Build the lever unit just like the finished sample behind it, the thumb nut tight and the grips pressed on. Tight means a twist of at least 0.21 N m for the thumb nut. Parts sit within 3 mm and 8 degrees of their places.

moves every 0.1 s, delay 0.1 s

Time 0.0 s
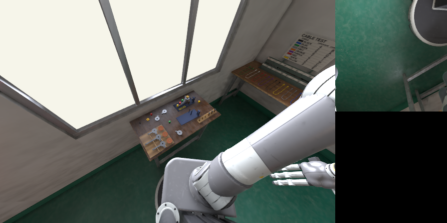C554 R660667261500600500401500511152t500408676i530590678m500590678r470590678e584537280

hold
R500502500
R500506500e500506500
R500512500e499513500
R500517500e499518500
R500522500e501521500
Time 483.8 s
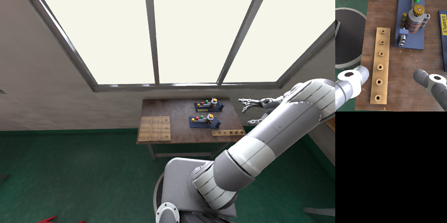C554 R639661351441581499498500600072t500452676i530625657m500547678r470624658e607564300

R500499501500500500500t500471500m500526500
R500500500t500472499m500527499
Rt500477500m500524499
hold
Rt500494501m500507500
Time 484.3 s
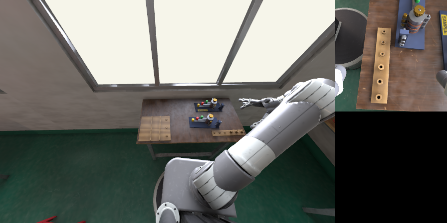C554 R639661352441581498497500600150t500414676i530625657m500587678r470624658e607564300

Rt500495499
hold
Rt500497499
hold
hold
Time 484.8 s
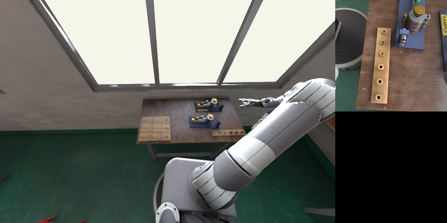C554 R639661352441581498497500600152t500408676i530625657m500591678r470624658e607564300

hold
hold
hold
hold
hold
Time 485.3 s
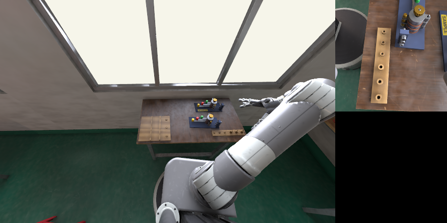C554 R639661352441581498497500600152t500407676i530625657m500591678r470624658e607564300

hold
hold
hold
hold
hold
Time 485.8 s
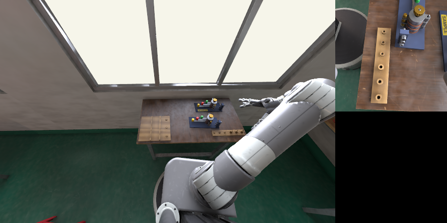C554 R639661352441581498497500600152t500407676i530625657m500591678r470624658e607564300

done
